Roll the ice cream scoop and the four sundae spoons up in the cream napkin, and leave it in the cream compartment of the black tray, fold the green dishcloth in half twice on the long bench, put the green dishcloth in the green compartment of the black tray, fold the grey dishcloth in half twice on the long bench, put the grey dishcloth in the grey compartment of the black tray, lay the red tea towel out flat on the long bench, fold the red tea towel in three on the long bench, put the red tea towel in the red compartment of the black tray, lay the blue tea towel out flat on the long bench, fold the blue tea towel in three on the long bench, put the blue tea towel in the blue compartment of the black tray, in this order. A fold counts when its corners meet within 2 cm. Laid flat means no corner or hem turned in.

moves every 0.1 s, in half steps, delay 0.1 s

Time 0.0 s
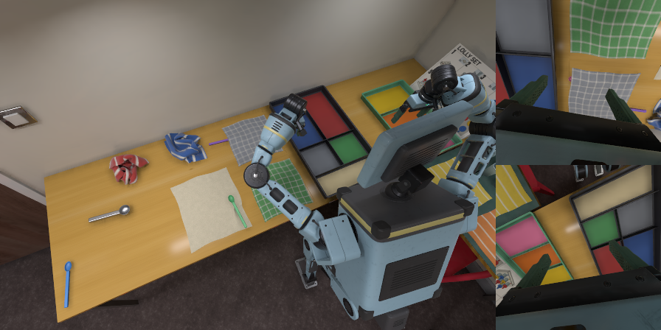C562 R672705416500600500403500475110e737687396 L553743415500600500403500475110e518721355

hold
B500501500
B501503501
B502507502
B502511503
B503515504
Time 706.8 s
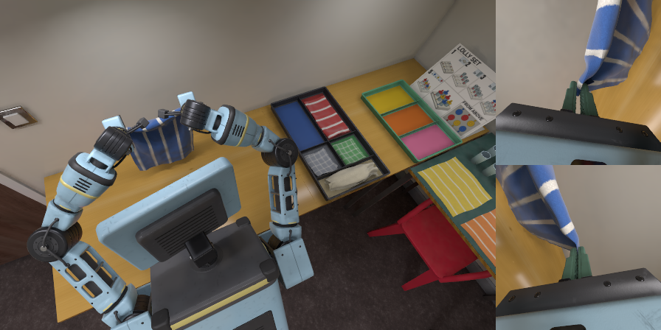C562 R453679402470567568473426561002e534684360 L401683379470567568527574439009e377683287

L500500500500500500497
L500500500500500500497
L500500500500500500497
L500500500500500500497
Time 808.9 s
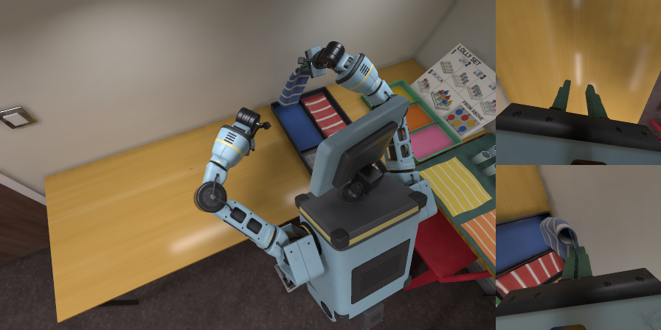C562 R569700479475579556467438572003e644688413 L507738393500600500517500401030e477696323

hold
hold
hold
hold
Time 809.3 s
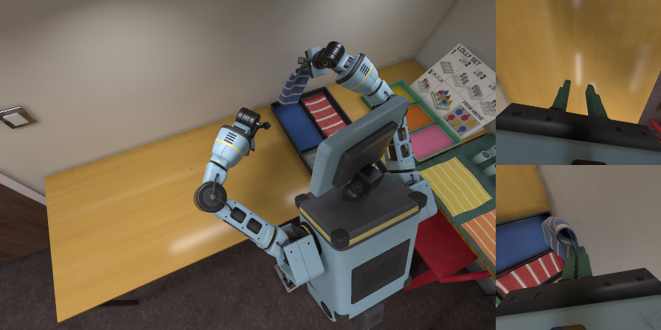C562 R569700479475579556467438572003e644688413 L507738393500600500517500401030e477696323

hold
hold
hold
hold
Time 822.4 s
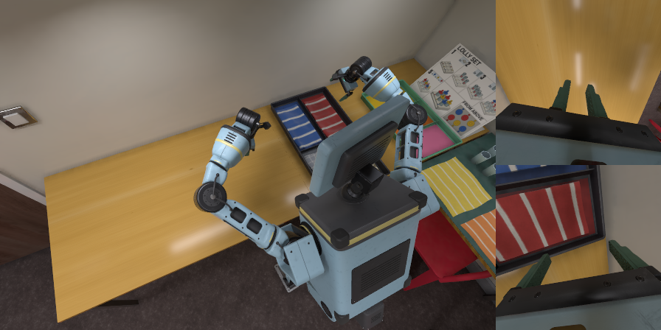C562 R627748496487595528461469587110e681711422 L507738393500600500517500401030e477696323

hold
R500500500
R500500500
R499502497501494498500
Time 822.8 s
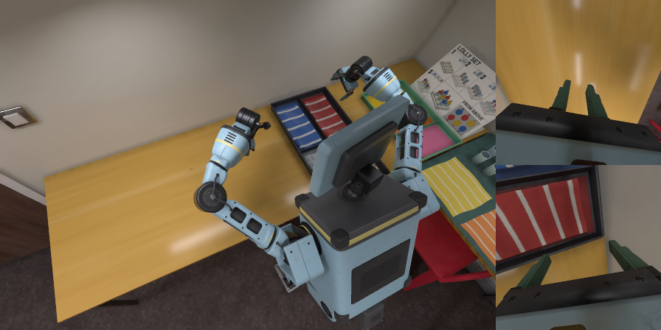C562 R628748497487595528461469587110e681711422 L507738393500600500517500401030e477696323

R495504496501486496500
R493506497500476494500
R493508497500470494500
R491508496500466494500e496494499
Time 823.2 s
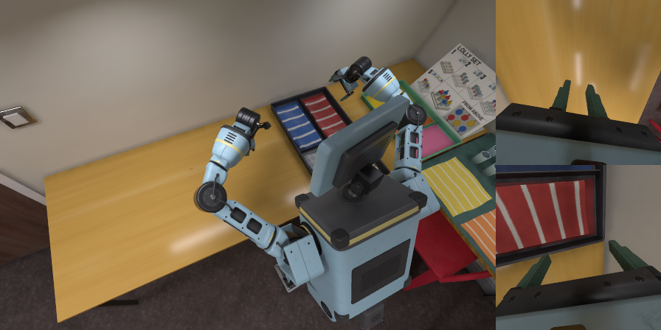C562 R626749496487595527449470581110e681711422 L507738393500600500517500401030e477696323

R491506495503466493500e497498501
R491502495503466493500e497504501
R491504495501466492500e493500502
R491506496500468494500
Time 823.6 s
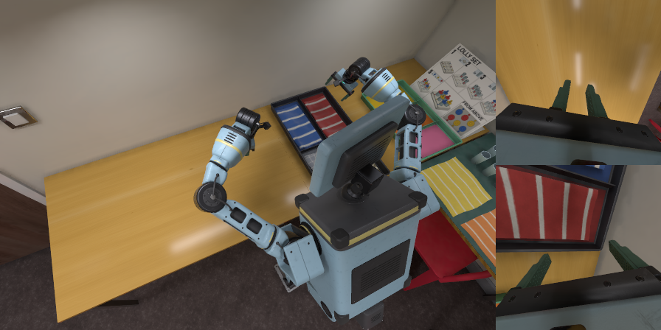C562 R625750495485596525428472564110e680711422 L507738393500600500517500401030e477696323

R491508496500468494500
R491508496501466492500
R491508496503466493500
R491508496503468493500
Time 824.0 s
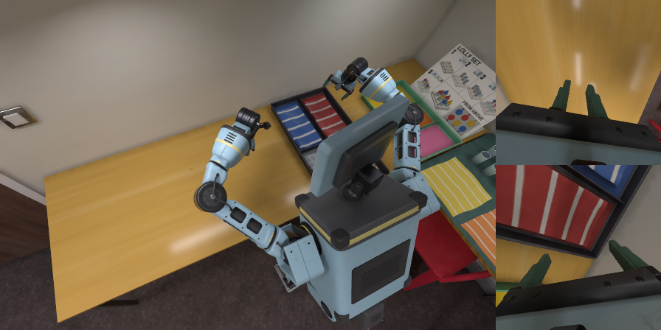C562 R622752494485596522413476544110e678712422 L507738393500600500517500401030e477696323

R491506496501468492500
R491504496501466492500
R491506496502466494500
R491508496502466494500
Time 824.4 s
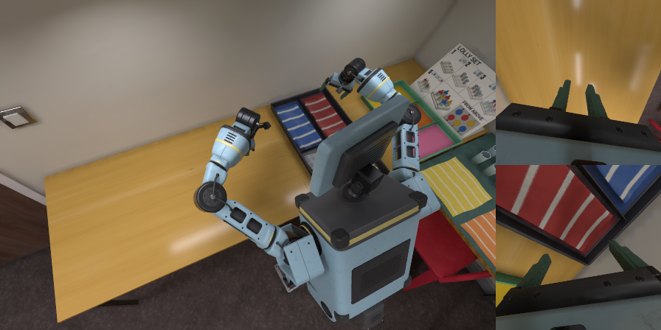C562 R621753493485597519404481520110e676712423 L507738393500600500517500401030e477696323

R491508495501468492500
R490508494501468492500
R489508496501466492500
R491506496501466492500
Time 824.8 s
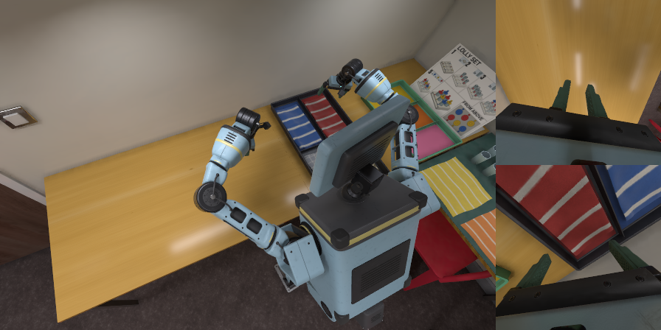C562 R618755492486598517401486495110e674713423 L507738393500600500517500401030e477696323

R491506496503468493500
R491506496503468493500
R491506496500468494500
R493504497500474494500
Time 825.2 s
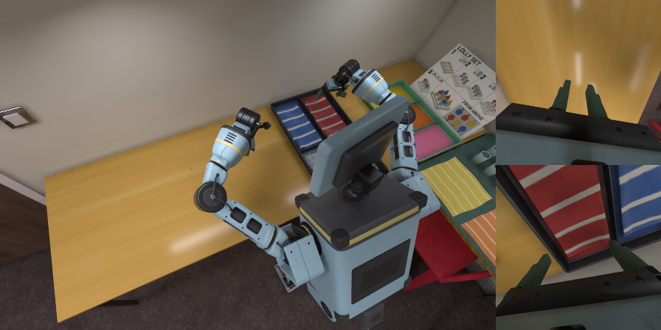C562 R616756491487598515405492470110e672714424 L507738393500600500517500401030e477696323

R494504498501482496500
R498504499501490498500
hold
hold
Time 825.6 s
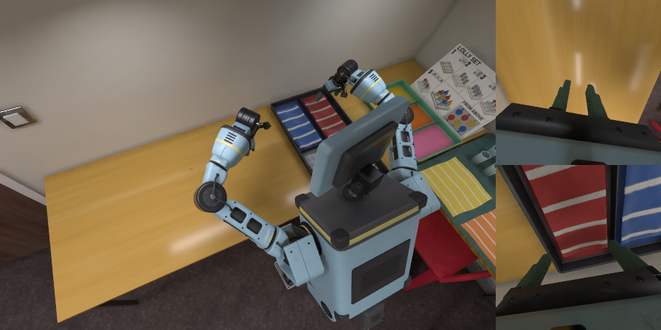C562 R615757491488598514409495459110e670714424 L507738393500600500517500401030e477696323

hold
B504500500
B516500499
B529500499
R497506507 B533500499
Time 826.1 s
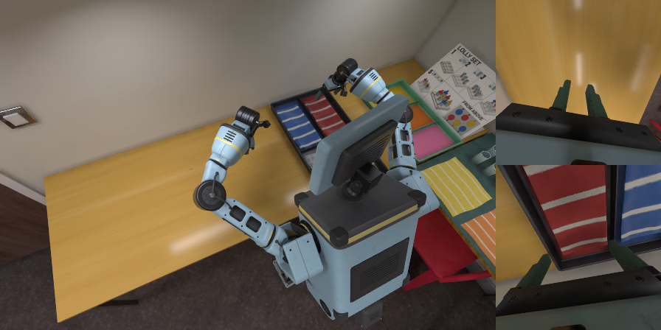C562 R614756494488598514409495459110e669714426 L506737396499600500516500401030e476696326

B526499499
hold
hold
hold
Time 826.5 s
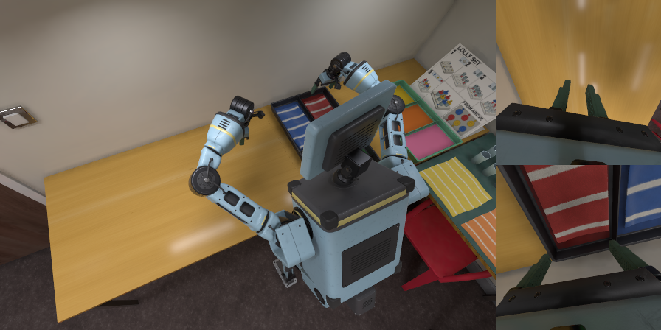C562 R611758504488598513409495459110e665714436 L502739406500600499516499401030e472696336

hold
hold
hold
hold
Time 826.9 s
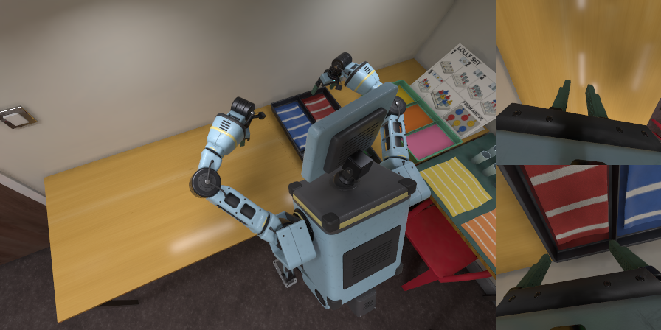C562 R611757503488598514409495459110e666714436 L503738405500600500516500401030e472696335

hold
hold
R500512500498500499500
R500522500
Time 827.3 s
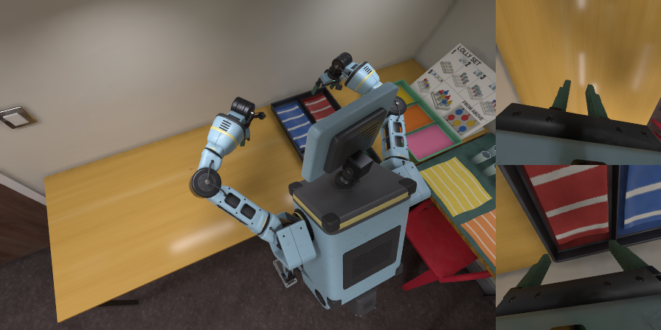C562 R611757503488598514409495459110e665714436 L503738405500600500516500401030e472696335

R499534502497500497500
R499540502495500496500
R496548500495498496500
R496548499495498496500
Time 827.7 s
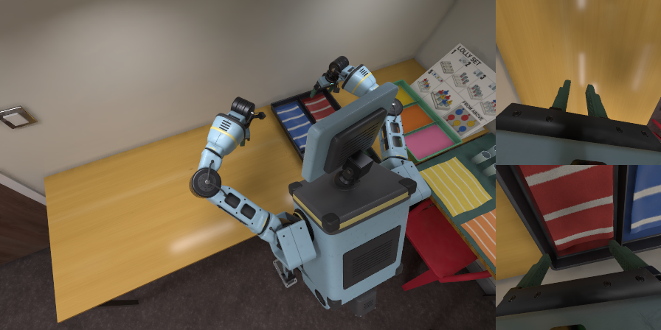C562 R611765503490599510409495459110e664717436 L503738405500600500516500401030e472696335

R498540499
R500528500497500497500
R502514501
R500504500
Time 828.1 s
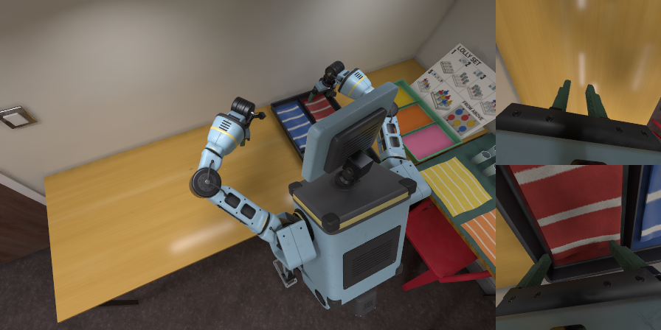C562 R610773503493599508409497459110e661721437 L503738405500600500516500401030e472696335

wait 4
R500502500
R500504500
R500508500
R501510503
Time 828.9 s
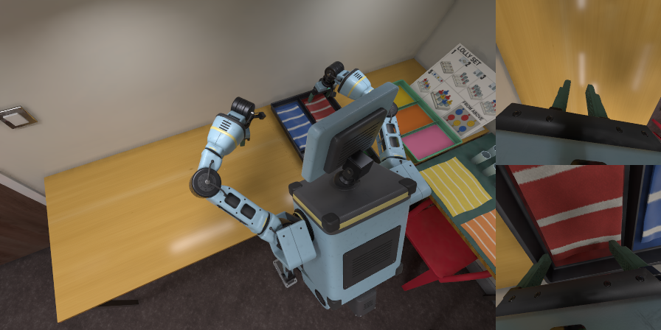C562 R610773503493599508409497459110e661721437 L503738405500600500516500401030e472696335

R501510503
R498510499501500503500
R497508497500500504500
R494504498497500507500
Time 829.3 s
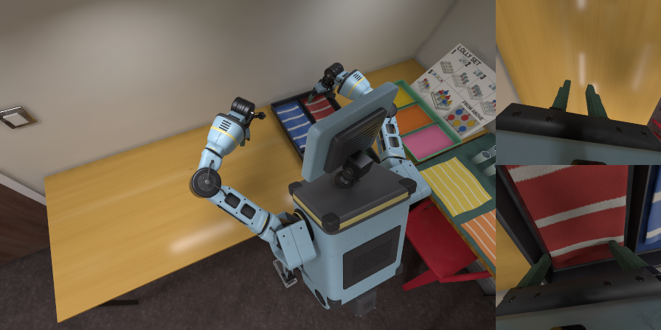C562 R610775503492599508409496459110e661723437 L503738405500600500516500401030e472696335

R491500496495500509500
R489496496495500509500
R489494496496500509496
R489496496496500509500
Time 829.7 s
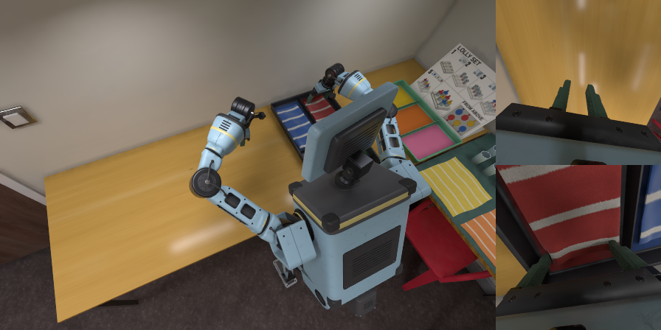C562 R609776502486599505409490459110e662723437 L503738405500600500516500401030e472696335

R491498496497500507500
hold
hold
hold
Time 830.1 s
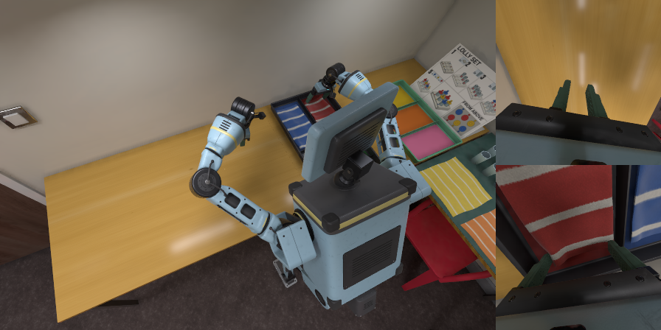C562 R607775502481598503410484459106e662724437 L503738405500600500516500401030e472696335

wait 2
R498500499499498502493
R495502496499498504500
R493502495498500506491
R491500496495500507500
R493498497
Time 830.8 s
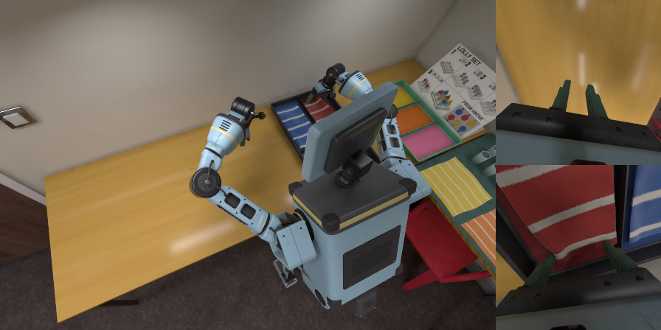C562 R606775501479598502411482459092e663724437 L503738405500600500516500401030e472696335

R496500499499500502500
hold
hold
hold
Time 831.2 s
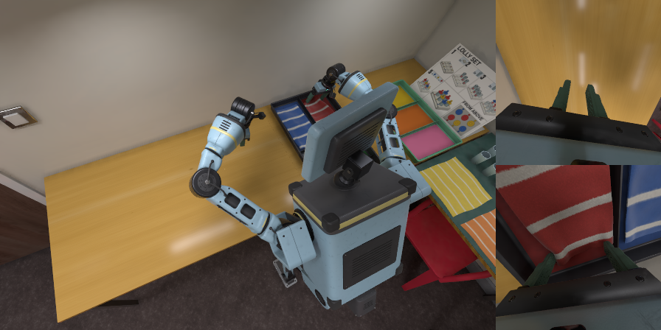C562 R605775501477597501411479459092e662725437 L503738405500600500516500401030e472696335

R500500500500500500496
R498500499499500502500
R497500497499500502492
R493500495499500504500
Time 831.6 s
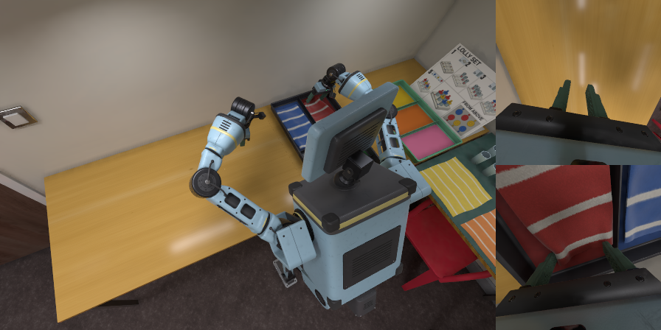C562 R605775501476597501411478459081e662725437 L503738405500600500516500401030e472696335

R491500495499500504496
R491500495499500504500
R493500495
hold
